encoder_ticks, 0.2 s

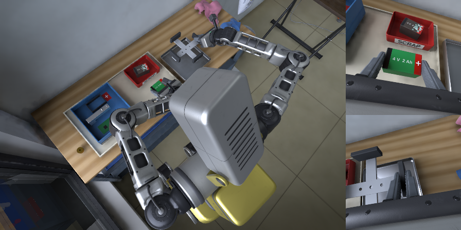R joints 78 78 -84 101 -114 41 28, 551 -406 941, 72 6 -69, 8 -100 0, 11. L joints 87 -8 -108 93 -143 92 114, 468 -91 890, 78 8 -62, 10 -99 0, 76. Torso joints 377. Base. Camera 112 178 1746, 22 -25 -94, -63 -78 6
2932,2938,1089,3195,755,2518,2368,11,3036,1961,816,3104,424,3099,3350,76,377,0,0,2048

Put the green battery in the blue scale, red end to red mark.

2933,2940,1089,3196,758,2517,2367,0,3038,1961,818,3106,424,3103,3350,66,377,0,0,2048
